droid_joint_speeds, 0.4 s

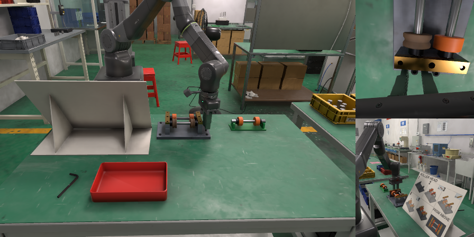R joints -45 64 68 0 48 -49, 529 385 46, 0 0 -100, -100 -7 0, 22. Torso joints 532. Base. Camera 1335 141 504, -88 13 -46, 14 99 2

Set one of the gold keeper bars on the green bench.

[-0.03, -0.20, 0.05, -0.11, 0.15, 0.05, 0.72, 0.000, 0.000, 0.000, 0.000]
